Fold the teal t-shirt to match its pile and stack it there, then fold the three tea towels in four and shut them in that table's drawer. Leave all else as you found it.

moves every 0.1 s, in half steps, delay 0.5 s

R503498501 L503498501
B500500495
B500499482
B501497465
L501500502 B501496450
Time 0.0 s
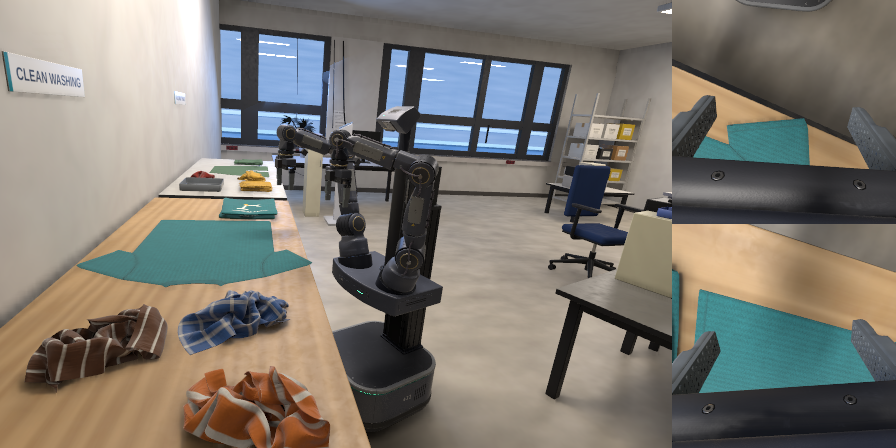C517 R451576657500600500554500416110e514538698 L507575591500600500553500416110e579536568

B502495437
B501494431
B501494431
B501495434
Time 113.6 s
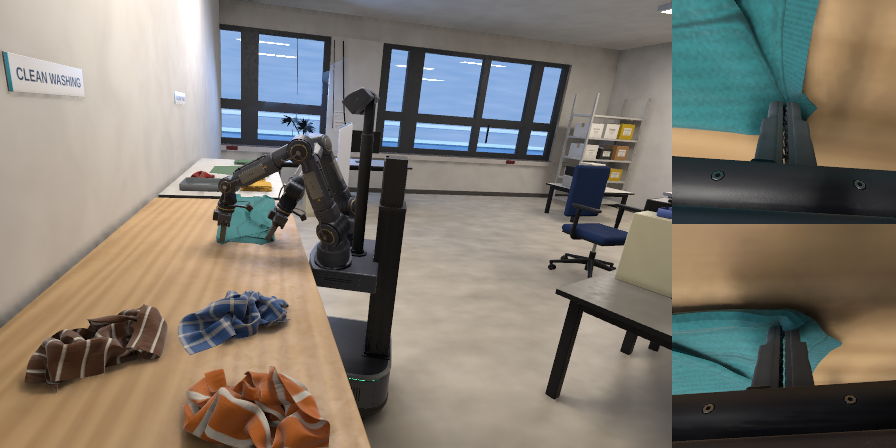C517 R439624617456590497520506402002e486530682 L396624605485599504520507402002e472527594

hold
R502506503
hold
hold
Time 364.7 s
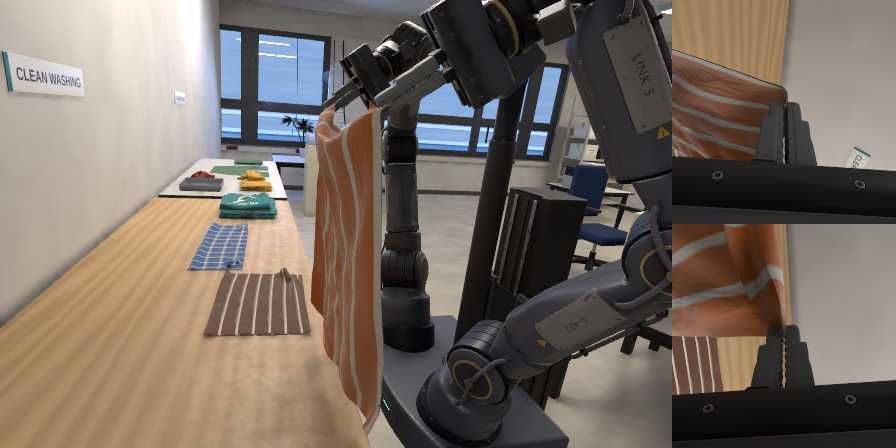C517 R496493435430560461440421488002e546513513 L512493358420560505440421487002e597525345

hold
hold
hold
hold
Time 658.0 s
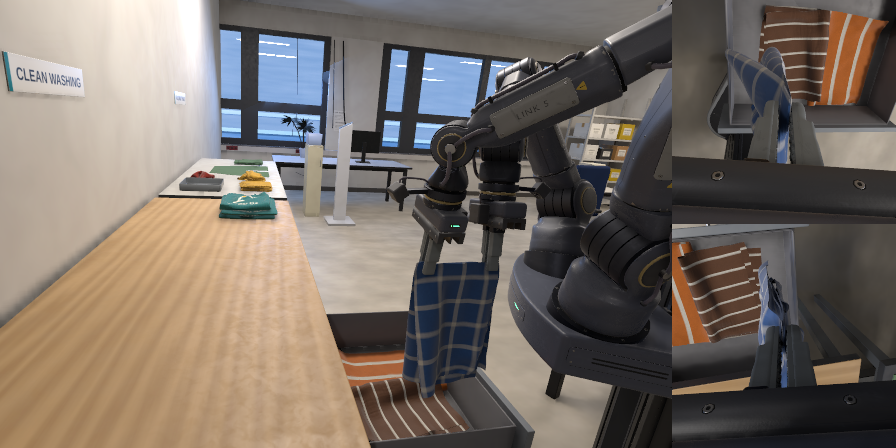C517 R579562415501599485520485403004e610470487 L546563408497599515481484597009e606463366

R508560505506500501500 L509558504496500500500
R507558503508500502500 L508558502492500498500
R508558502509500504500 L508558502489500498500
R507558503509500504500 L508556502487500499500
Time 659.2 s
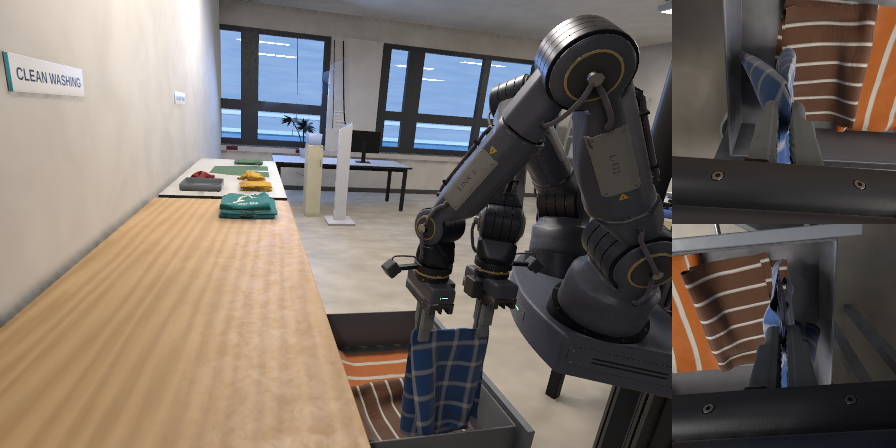C517 R582600417499600498520498402004e600481468 L550600411500600502480498598009e576475374

R494516539492500498500 L493516540492500498500
R495512541492500498500 L493510545492500498500
R495510544490500499500 L493508545490500499500
R493508545490500499500 L493508545490500499500
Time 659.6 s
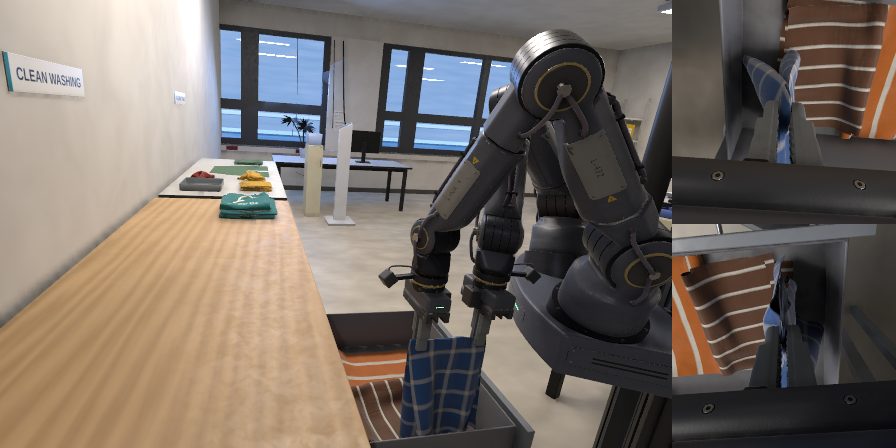C517 R581605419498600499520499402004e599483464 L550605413500600499480501598009e570478378

R492510548490500499500 L491508546490500499500
R494510546492500498500 L491510546492500498500
R495512544492500498500 L495512544492500498500
R495514541491500496500 L495514541490500499500
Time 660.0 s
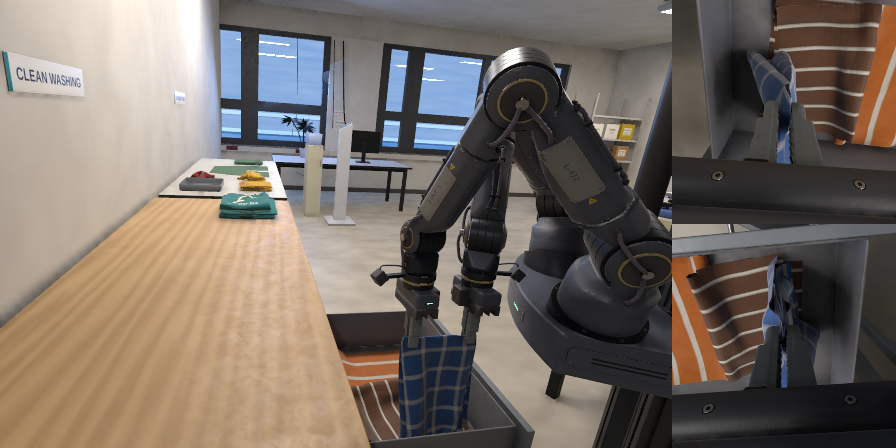C517 R579608427500600493520493402004e595485471 L547609421501600493480507598009e564483387

R495518541489498498500 L496516538490500499500
R496520543490498499500 L496518538492500498500
R495522541490500499500 L494520539492500498500
R494522539492500498500 L494522539490500499500
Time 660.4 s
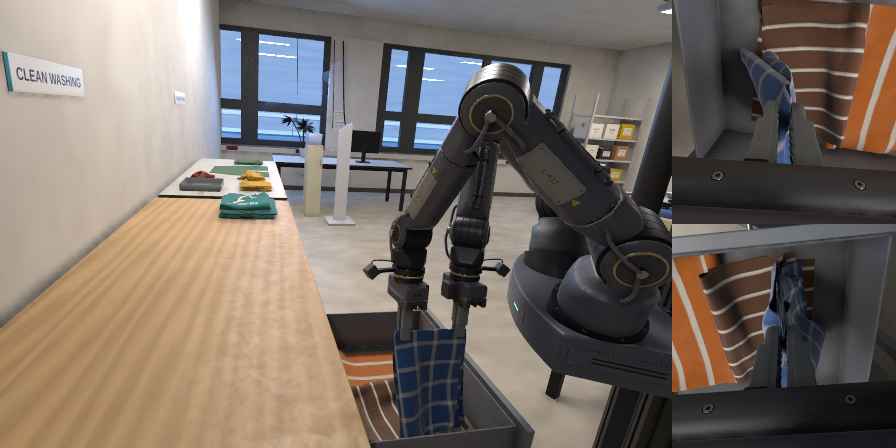C517 R578610436501599486520486403004e593485482 L545611430503599486480514597009e560487397

R495524537492500498500 L493524538490500499500
R494524535490500499500 L492524536492500498500
R496518527492500498500 L494518528494500499500
R499512517 L498512520496500500500
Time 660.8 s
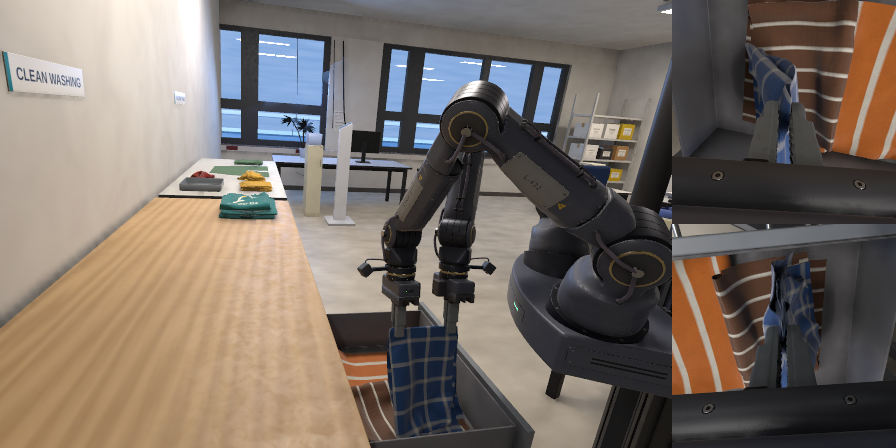C517 R576615446502598478520478404004e588490496 L544615439504598479481522596009e556494409

R501506509 L501506509
R502502503498500501500
hold
R502498499
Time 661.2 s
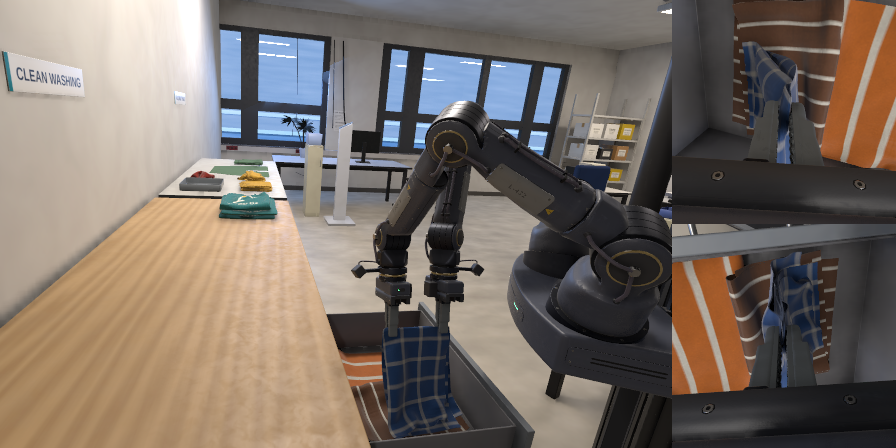C517 R574620453504596472519472406004e586496507 L542620447506596473481528594009e554501418

hold
hold
R501498497
L499498498
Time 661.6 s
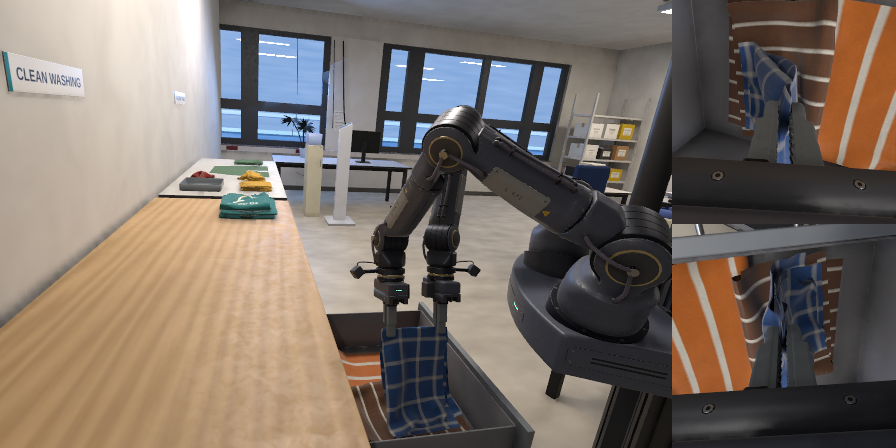C517 R574621454504596471519471406004e586497508 L542621448505596472481529594009e554503419

hold
hold
hold
hold
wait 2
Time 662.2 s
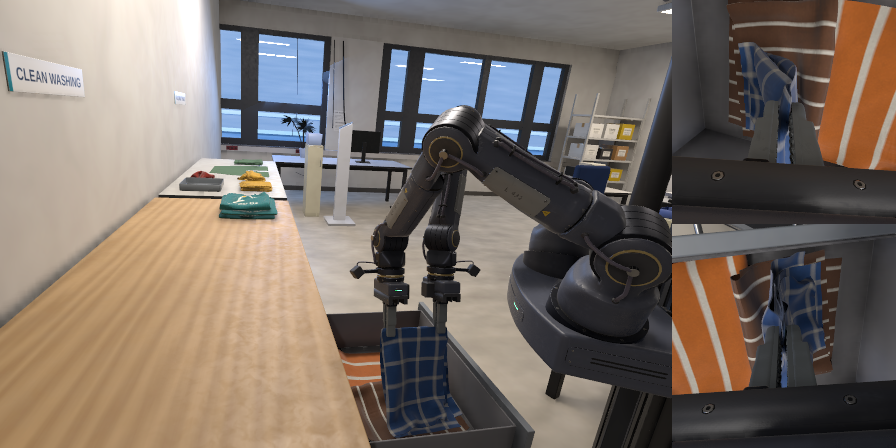C517 R574621454504596471519471406004e586497509 L542621448505596472481529594009e554503419

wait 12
R502506506 L502506506
R501514513 L501514513497500499500
R500522522497500499500 L498522523
R498526527 L496524527497500499500
R498526530497500499500 L497528528497500499500
R495528529497500499500 L497528528497500499500
R497530528496500498500 L497528528497500499500
R497530528497500499500 L497530528
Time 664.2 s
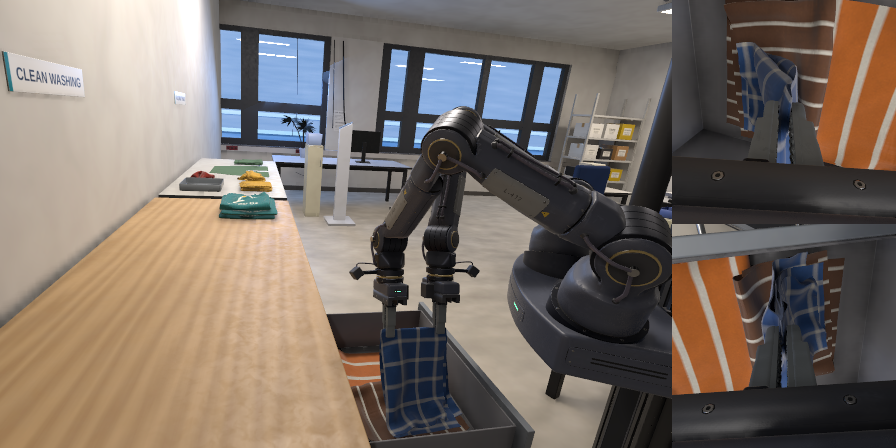C517 R574622455504596471519471406004e585498509 L542623449506596471481529594009e554504421

R497530528496500500500 L496532527498500501500
R496530527 L495532525497500502500
R497532528497500499500 L495532525
R497532525497500499500 L497530525497500499500
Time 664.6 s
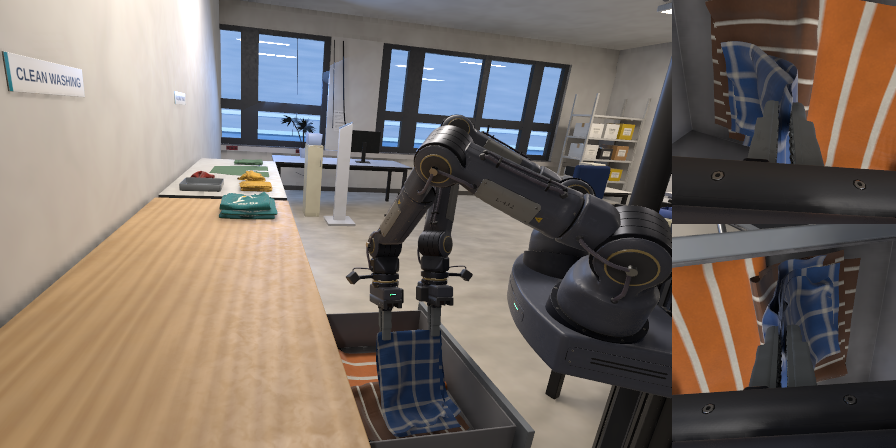C517 R573628461504595469519469407004e584504516 L540628455507595469481532593009e553511426

R496530527497500499500 L496528527497500499500
R496530527497500499500 L497528528
R494526528497500499500 L494526528498500501500
R495526529 L494526528
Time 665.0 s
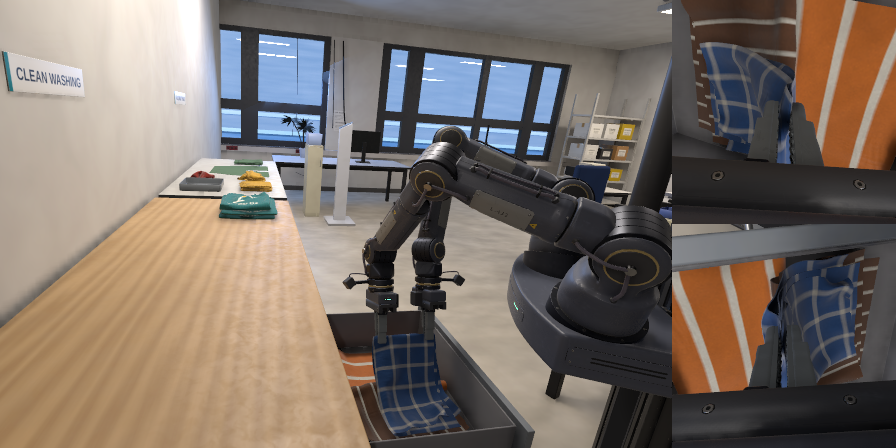C517 R572634467505594466519466408004e584512524 L539635460507594467481534592009e553520432

R493522530498500501500 L493522530497500499500
R494520532497500499500e522534543 L494518532
R495514537e525530543 L495512537
R495506537e524522537 L495508537
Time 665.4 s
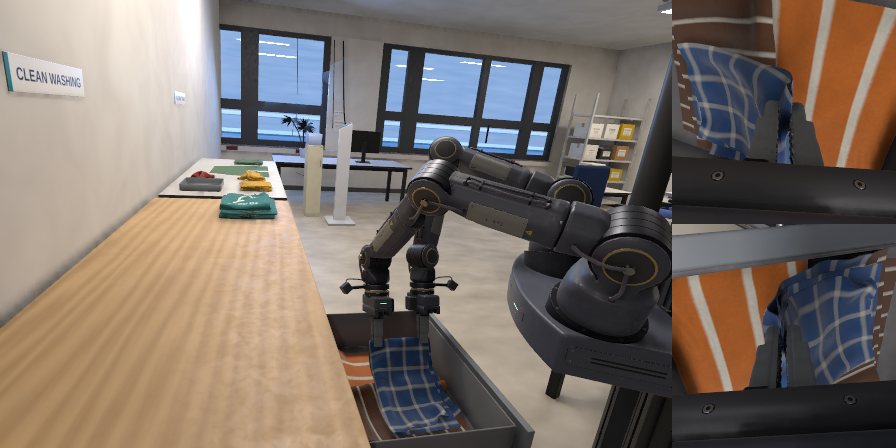C517 R570641473505593464519464409004e585520531 L538641466507593465481536592009e554528438

R497500528 L496504531
R498502520 L498502520
R499500510 L499500510
L499498503
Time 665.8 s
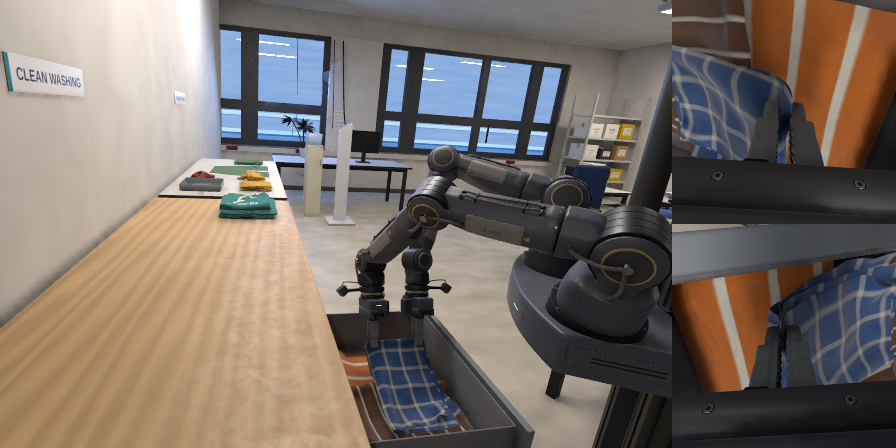C517 R569647480506593463519462409004e590528540 L536647474508593463482538591009e558540444

R502498499
hold
L501498497
hold
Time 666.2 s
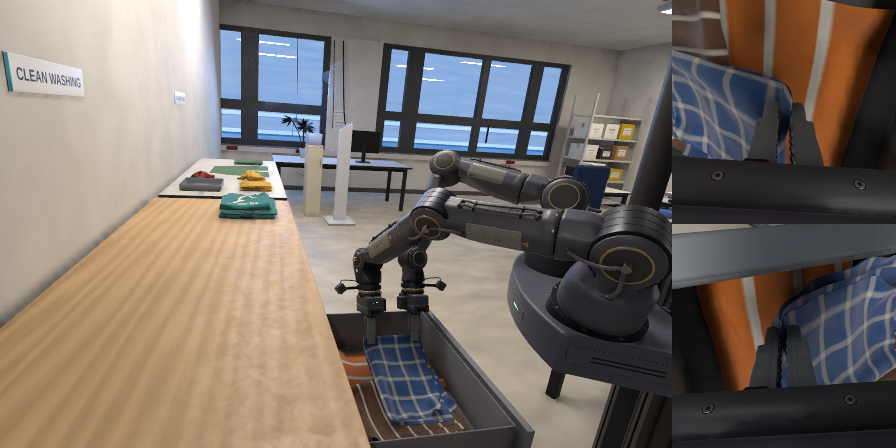C517 R568647486506593462519462409004e592529544 L536648479508593463482538591009e560544447

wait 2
R500500500500500500514 L500498500500500500505
R501500502500500500524 L499500503500500500519
R500500504 L500500504
R502500506 L499500506
R500498504 L500498507
